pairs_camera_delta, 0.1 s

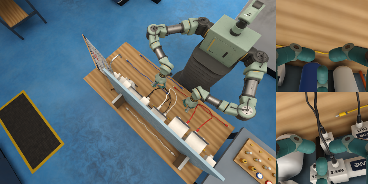R 159 -53 1135, -15 49 86, -5 86 -50, 24, tips 0 -20 133, 17 10 133, -17 10 133. L 411 136 1156, -6 56 83, 100 1 6, 24, tips 0 20 132, 17 -10 132, -18 -9 133. Base. Camera 1301, -5 -33 -94

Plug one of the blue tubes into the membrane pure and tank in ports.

R: position x=-4 y=-29 z=+51 rotation rx=+3.0 ry=+3.5 rz=+11.4 grip=+1 thumb thumb_x=+0 thumb_y=+0 thumb_z=+0 index index_x=+0 index_y=+0 index_z=+0 middle middle_x=+0 middle_y=+0 middle_z=+0 | L: position x=+33 y=-15 z=+31 rotation rx=-1.0 ry=-2.7 rz=-11.2 grip=-1 thumb thumb_x=+0 thumb_y=+0 thumb_z=+0 index index_x=+0 index_y=+0 index_z=+0 middle middle_x=+0 middle_y=+0 middle_z=+0 | base forward=+0 left=+0 turn_left=+0.0
